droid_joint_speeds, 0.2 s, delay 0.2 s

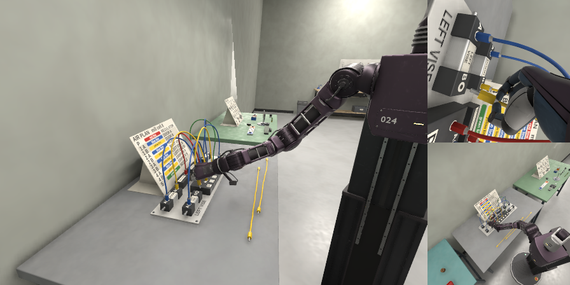R joints -11 36 14 85 -22 -50 9, 349 -590 108, -22 -78 -58, 96 -27 1, 0, tips 15 30 90, 16 45 92, 5 38 52, -9 36 47, -18 35 42. Torso joints 863. Base. Camera 886 37 541, -68 -67 -31, -71 71 2

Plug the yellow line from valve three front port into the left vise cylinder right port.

[0.00, 0.00, 0.00, 0.01, 0.01, -0.01, -0.01, 1.00, 0.000, 0.000, 0.000, 0.000, 0.000, 0.000, 0.000, 0.000, 0.000, 0.000, 0.000, 0.000, 0.000, 0.000, 0.000, 0.000, 0.000, 0.000, 0.00]
